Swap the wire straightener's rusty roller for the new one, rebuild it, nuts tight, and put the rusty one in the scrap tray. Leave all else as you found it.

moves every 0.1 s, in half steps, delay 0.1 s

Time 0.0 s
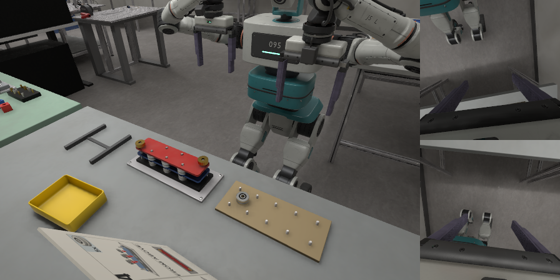C537 R499582470500600500420500560128e453549519 L558586399500600500580500440128e626552398

hold
R500494500 L500494500
R500480500e500482500 L500480500e500482500
R500466500e500464500 L500466500e500464500
R500460500e499458502 L500460500e500458500
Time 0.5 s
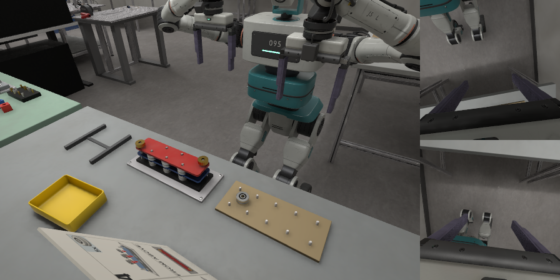C537 R499579470500600500420500560128e453547519 L558582398500600500580500440128e626550398

R500466500e499464502 L500466500e500464500
R500480500e498478499 L500480500e500478500
hold
hold
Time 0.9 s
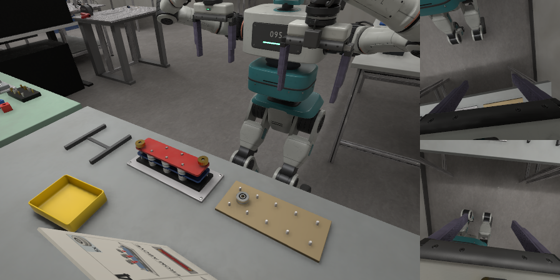C537 R499573470500600500420500560128e453540519 L558577399500600500580500440128e626543398

hold
hold
R500500500500504500500 L499500502500504500500
R499504496500522500500e502480513 L495502507500522500500e502488505
R501508492500544500500e508458526 L492506516500544500500e506476508
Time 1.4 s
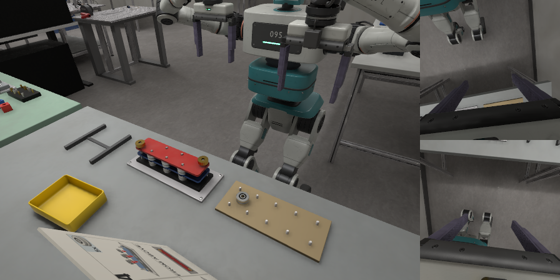C537 R499573470500600500421500561128e453540519 L558577399500600500579500439128e626543398

R500512487500572500500e513442534 L489508526500572500500e508462513
R500516483500592500500e514450526 L484512533500594500500e509452518
R498516480498602499500e511470510 L483514536499602502500e500466513
R499518478498604499500e509480503 L483514536501604503500e489494500
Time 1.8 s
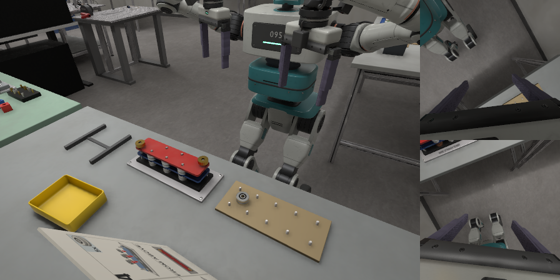C537 R499576467500600500469500595128e456528525 L555579405500600499531499405128e627534401

R501518479498606499500e511482500 L484516535502606501500e481510493
R500518481500606500500e511482498 L483516536500606500500e477514494
R500518481500604500500e511482498 L481514536500604500500e475516493
R500518481498604499500e512482496 L481514536500604500500e475516493
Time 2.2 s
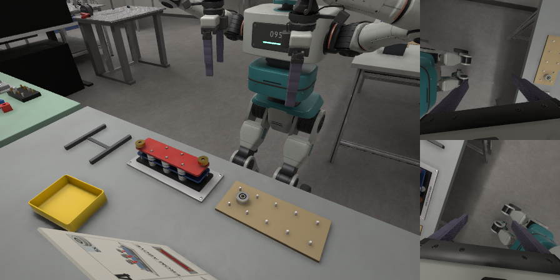C537 R499580463500600500538500593128e458525524 L552582412500600500462500407128e623535400

R498518480498606499500e512482496 L483516536500606500500e476512496
R498518480500606500500e515482495 L483514536501606503500e480498502
R498518480500604500500e510490489 L483514536502604501500e478500501
R500518481499604502500 L484514535500604500500e473510497
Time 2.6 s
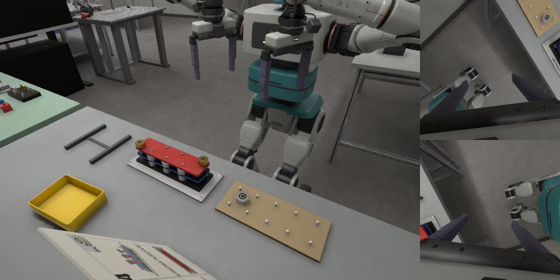C537 R499585458500600501596500528128e462521523 L548586421500600500404500472128e617537399

R500520481499604502500 L481514536499604502500e470518496
R500516481498598499500 L484514535501598503500e469518498
R499512485498578499500 L489510526502578501500e477508500
R499510491500554500500 L491508518500552500500e490490505
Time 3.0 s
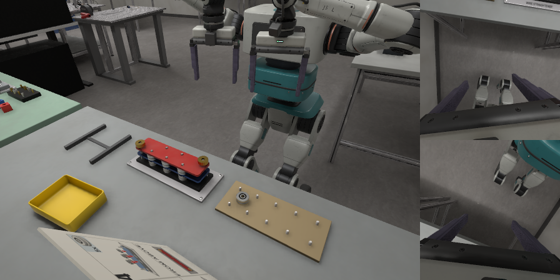C537 R498588454500600500589500455128e465517521 L544589428500600501411500545128e610540399

R501506496500528500500 L495504509500526500500e498484506
R501500498 L499500502500508500500
hold
hold
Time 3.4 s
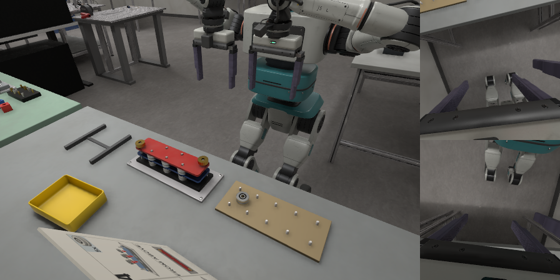C537 R499589453500600500580500440128e466517520 L543589430500600500420500560128e610538399

B501500499
B507500491
B517500476
R496502499 L496502499 B530499459
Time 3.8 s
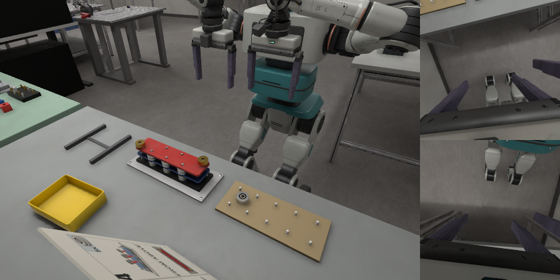C537 R497589453500600500579500438128e465517520 L541589429500600500421500561128e608538398

R496502501 B540498446
L496502501 B546497438
B549497434
R499500502 L499500502500502500500 B548497435
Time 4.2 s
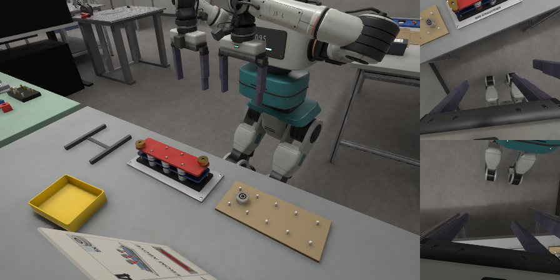C537 R471589455500600500566500424128e453517528 L510589423500600500434500575128e569538379

L500500500 B543498441
B534498452
B523499467
R503498499 B511500484
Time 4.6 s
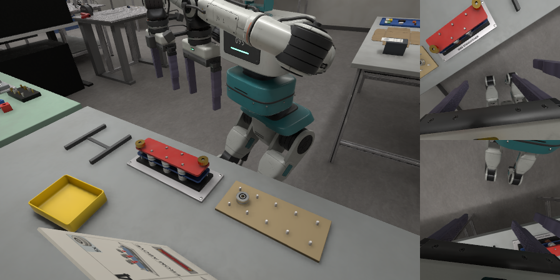C537 R452589460500600500554500416128e446517535 L486590422501600500447500585128e538538370

R503498497 L504498499 B506500502
B512500519
L501500498500498500500 B525501534
B537502547
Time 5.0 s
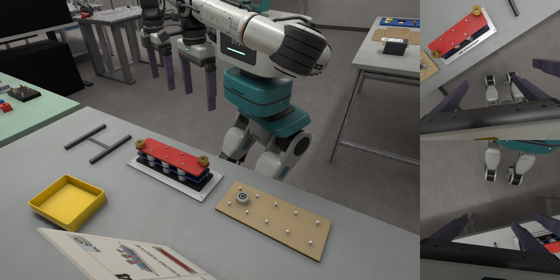C537 R451589455500600500556500417128e443517531 L485589419500600500444500583128e538538369

R498502495 L498502495 B546502558
B552502565
L501500498 B554503569
L501502498 B553504569
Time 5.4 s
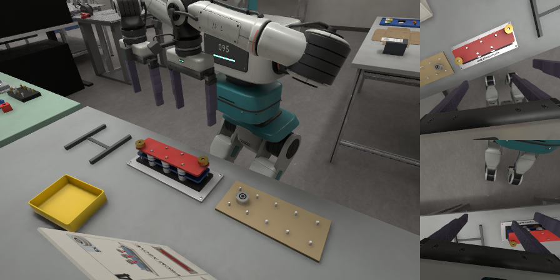C537 R442589420500600500572500431128e418517491 L483589392500600500428500569128e546538353

R503500499 B549503564
B543502556
B534502545
B523501531
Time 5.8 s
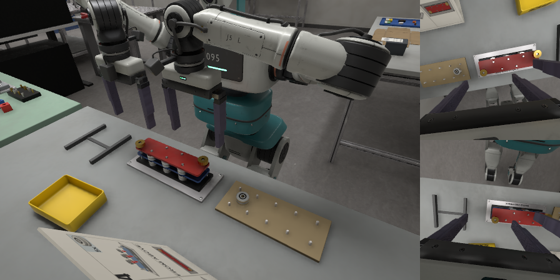C537 R441589391500600501583500444128e405517456 L486590370500600501417500556128e555538343

R501498504 L501498503 B511500515
R498498506 L498498506
hold
hold
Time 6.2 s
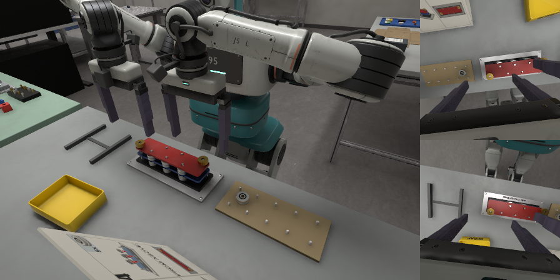C537 R441589387500600500584500446128e403517452 L487589367500600500416500554128e556538342

hold
hold
hold
R500504500500520500460 L502514501500514500460
R502510501500542500460 L504530501500532500460
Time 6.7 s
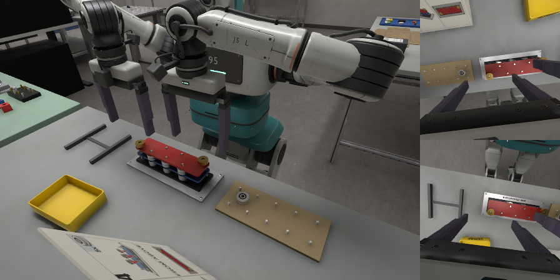C537 R441589387500600500583500445128e403517452 L487590367500600500416500555128e556539342

R503516503500566500460 L506546502500550500460
R503520503500586500500 L507558505500562500460
R503522503500596500460e520476505 L505558504500548500460e505534491
R503522503500600500460e523472506 L502548501500524500460e506522496
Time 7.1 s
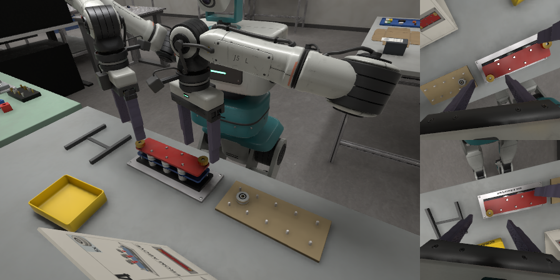C537 R441592388500600500550500414090e405514452 L488599368501600500439500579088e556545340

R504520506500600500460e524474504 L500532500500508500460
R502520505500600500460e527476503 L502520501
R503522503500598500477e529474502 L500508500
R503524503500596500500 L500502500
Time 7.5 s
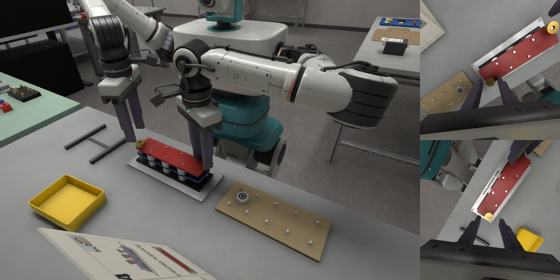C537 R442597388500600500477500403046e410509453 L489607368501600500448500586042e557549339

R503530503500584500500
R501538503500568500500
R501534503500538500500
R500522500500512500460 L500500500500500500460
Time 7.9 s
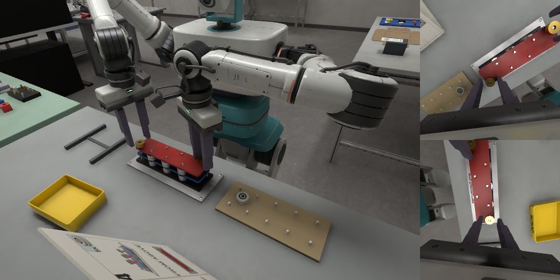C537 R442604389500600500424500435042e416505452 L489607368501600500448500585042e557549339

R500512500500500500460 L500500500500500500460
R500506500500500500474 L500500500500500500460
hold
L501500498500500500474
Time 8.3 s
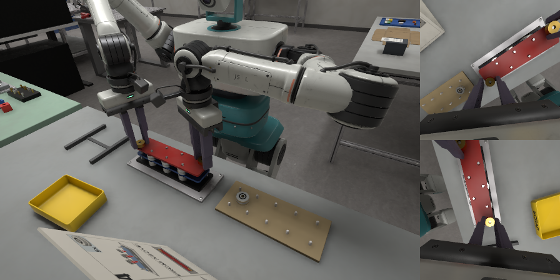C537 R443606389500600500420500440025e417505451 L489607368501600500448500585025e557549339

R500506500500498500500
hold
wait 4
R500506500500452500500 L501500498500454500500
R500506500500406500500 L500500500500408500500
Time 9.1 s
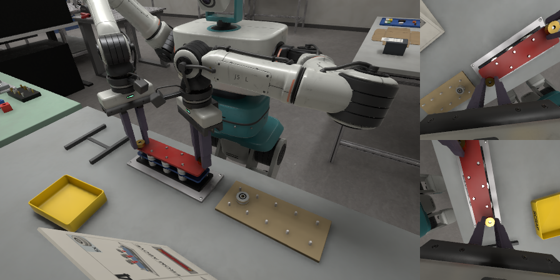C537 R443606389500600500423500436025e417505451 L489607368501600500445500583025e557549339

R500506500500390500500 L500500500500390500500e505482504
R498506499500388500500 L500500500500390500500
R498506499501388498500 L501500498500390500500
R498506499501388498500 L501500498501390498500e502480505
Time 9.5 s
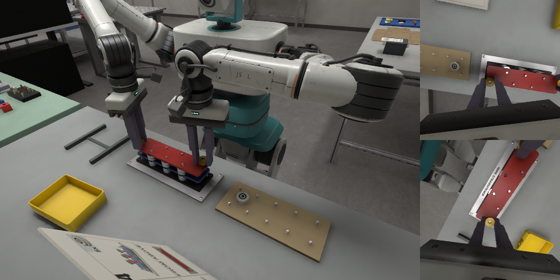C537 R443606389500600500503500400025e407513450 L489607368500600500400500507025e558546340

R498506499500388500500 L501500498501390498500
R498506499500386500500 L501500498501390498500
R498504499500386500500e480530495 L501500498501390498500e502478507
R499504497500388500500 L500500500501390498500
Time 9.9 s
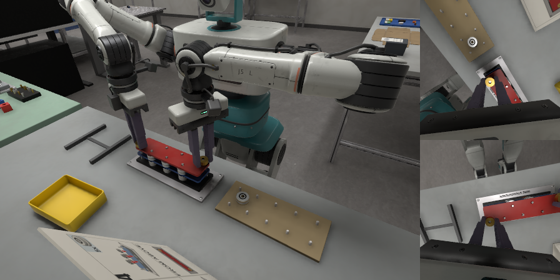C537 R443606389500600500569500428025e403519449 L489607368499600501421500439025e559543340

R499504497500388500500 L500500500501390498500
R499504497500388500500 L500500500501390498500e499476508
R499504497500388500500 L500500500501390498500
R499504497500388500500e487524495 L500500500501390498500
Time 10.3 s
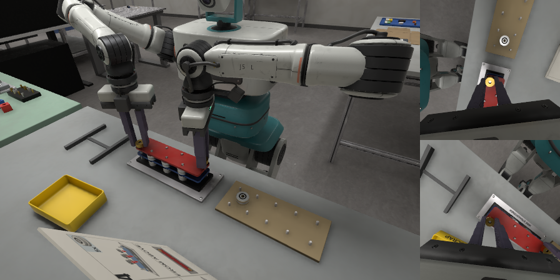C537 R442606389500600500600500502025e399525448 L489607368499600500492500400025e560538342

R499504497500388500500 L500500500501390498500
R501504498500388500500 L500500500501390498500
R501504498500388500500e489526496 L500500500503390499500e500476511
R501504498501386498500 L500500500502390501500
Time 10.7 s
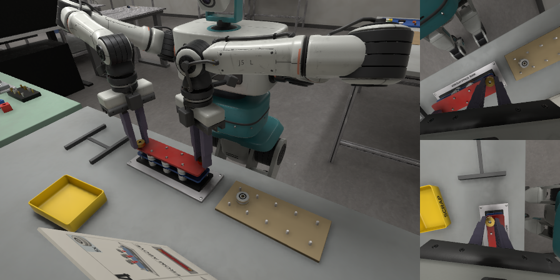C537 R442606389499600500558500582025e396531447 L489607368500600499575500434025e560532344

R501504498501386498500 L500500500500390500500
R501504498500388500500e493522495 L500500500500390500500e500474513
R501504498500388500500 L500500500500390500500
R501504498500388500500 L500500500500390500500
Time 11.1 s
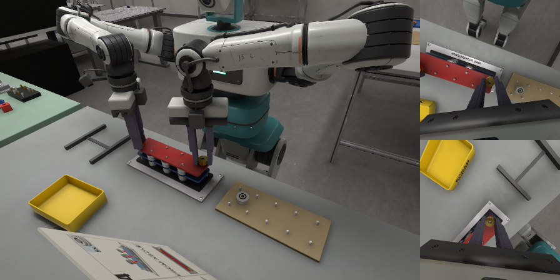C537 R442606389499600500478500598025e394536446 L489607368500600499599500511025e560527347

R501504498500388500500e493520495 L500500500500390500500e497470516
R501504498500392500500 L500500500500394500500
R501504498500412500500 L500500500500414500500
R500504500502434501500 L500500500500436500500
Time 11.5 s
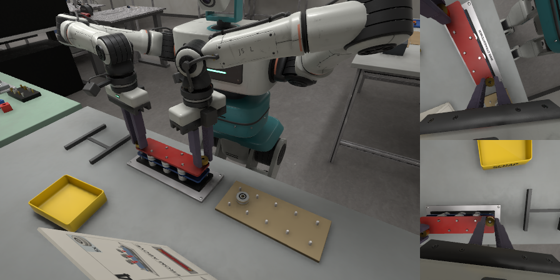C537 R442606389500600499421500561025e393539446 L489607368500600499569500572025e559522349

R500504500502444501500 L500500500500446500500e497478516
R500504500500446500517 L499500502501450498517e489442545
R500504500500462500500 L497500501500466500500e487438550
L498500499500486500500
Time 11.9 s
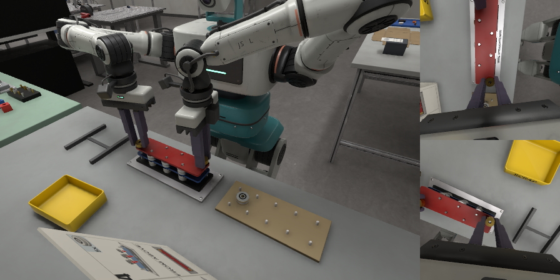C537 R443606389500600500403500524037e392542445 L489607368501600499534500594025e558512357

hold
L500500500
R500500500
R500500500500502500500 L500500500500504500500
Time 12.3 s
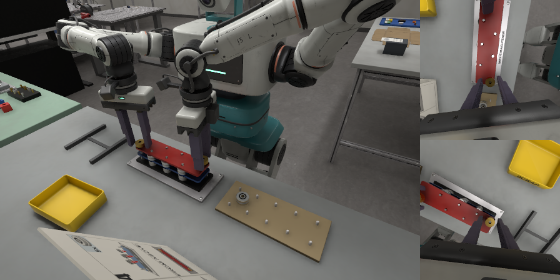C537 R442607389500600500403500523042e392542445 L489607368501600500533500594042e557511358

R500500500500536500500e503488503 L500500500500538500500
R500500500500582500500 L500500500500580500500e507522481
R501500498500604500500 L500500500500604500500
R500500500500610500500 L500500500500610500500e507530475
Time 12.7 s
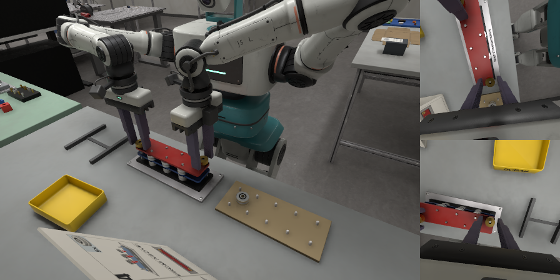C537 R443607389500600500419500559042e393540445 L489606368501600499567500574042e558514356

R500500500500610500500 L501502498500610500500
R500500500500610500500e506478506 L500500500500610500500e505530479
R500500500500610500500 L500500500502610501500
R500498500498610499500 L500500500500610500500e504528482
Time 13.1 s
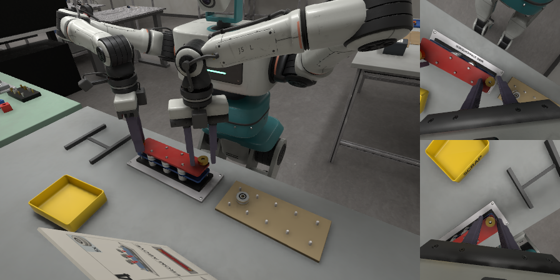C537 R442607389500600500499500600042e394535446 L488606368500600500599500490042e560523349

R500500500498610499500 L500502500500610500500
R499500502500610500500 L500500500500610500500e501524485
R500500500500610500500 L500500500500608500500
R501500498500610500500e511474504 L500500500500608500500
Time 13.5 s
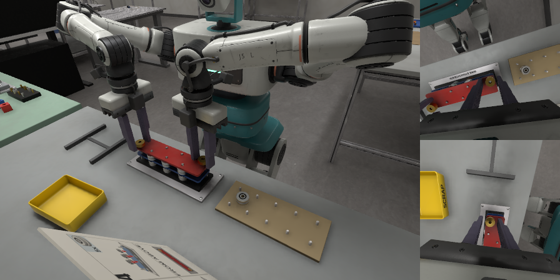C537 R442607389500600500566500575042e395532447 L489606368500600500568500426042e560527347

R500500500500610500500 L500502500500610500500
R500500500500610500500 L500500500499610502500e501520492
R500500500500610500500 L500500500500610500500
R500500500500610500500e516470508 L500500500500610500500
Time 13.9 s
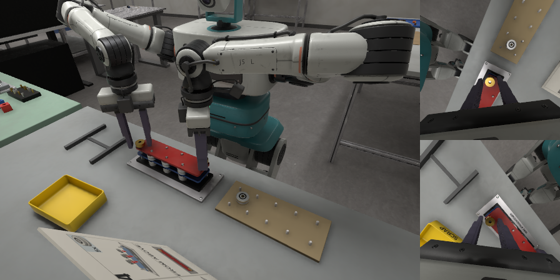C537 R442607389500600501600500492042e399525448 L488606368499600500481500402042e560534344

R500500500498610499500 L500502500500610500500
R500500500500610500500 L500500500500610500500e499520491
R500500500500608500500 L500500500499610502500
R500500500500608500500 L500500500499610502500e498516495
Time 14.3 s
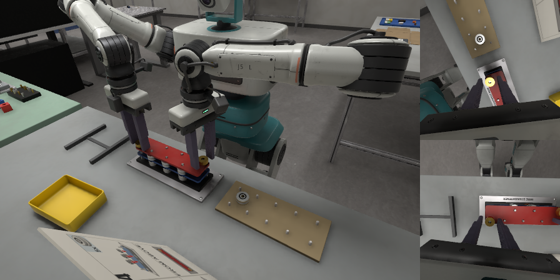C537 R442607389500600500561500421042e403519449 L488606368500600501415500448042e559539342

R502500501500610500500 L500500500500610500500
R500498500500610500500e530464504 L500500500500610500500e495516496
R500500500500610500500 L500502500500610500500
R500500500500610500500 L500500500499610502500
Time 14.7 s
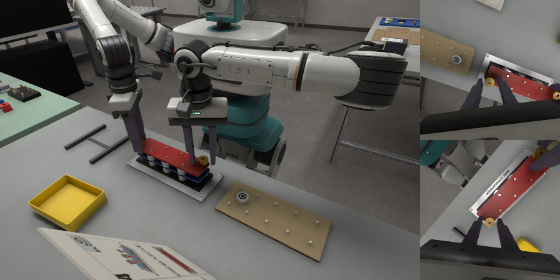C537 R443607389500600500483500401042e408512450 L489607368500600500404500528042e558543340

R499500502502610501500 L500500500500610500500e498516495
R500500500502606501500 L501500498500606500500
R501500498500572500500 L500500500500572500500
R500500500500528500500 L500500500500530500500
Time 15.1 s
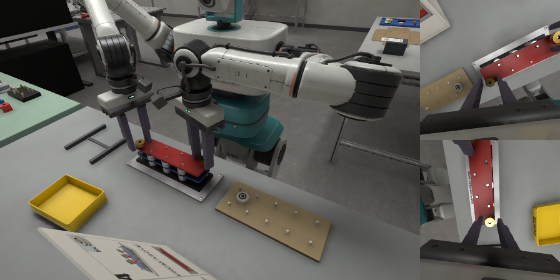C537 R443607389500600500424500434042e414506450 L489606368501600500443500582042e557546340

L500500500
R500498500500500500460 L500500500500500500460
R500498500500500500460 L502500501500498500460
R500500500500500500460 L500500500500498500460
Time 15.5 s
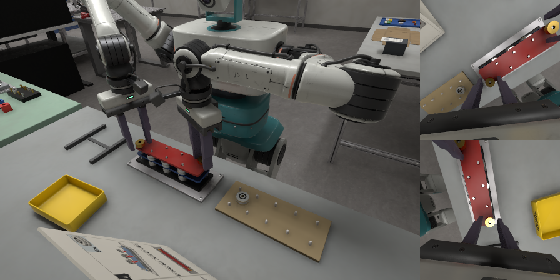C537 R442606389500600500421500439034e416505451 L489606368501600500448500586042e557546340

R500500500500500500466 L500500500
L500500500500500500470
hold
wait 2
R498500499500452500500 L500500500500454500500e503488503
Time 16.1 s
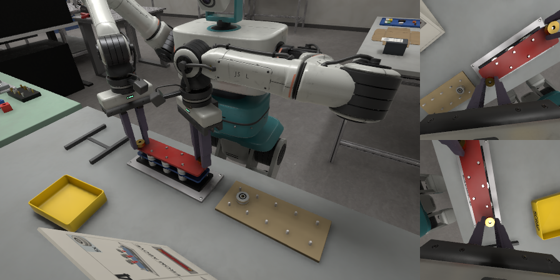C537 R443606389500600500421500439026e416505450 L489606368501600500448500585025e557546340

R498500499500406500500 L500500500500408500500
R498500499498392499500 L500500500500392500500
R498500499500392500500 L500500500500390500500e504480506
R498500499500390500500 L500500500500390500500
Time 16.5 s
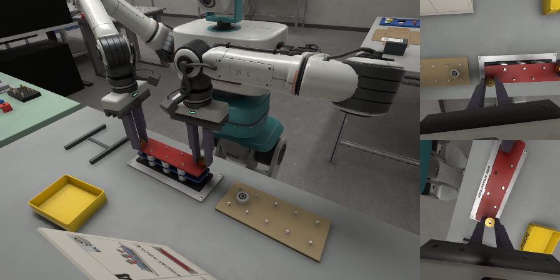C537 R443606389500600500474500404026e410510450 L489606368500600500407500537025e558544340

R499500497500390500500 L500500500500390500500
R499500497500390500500e476528496 L500500500500390500500e502478507
R499500497500390500500 L500500500501390498500
R499500497498390499500 L500500500501390498500
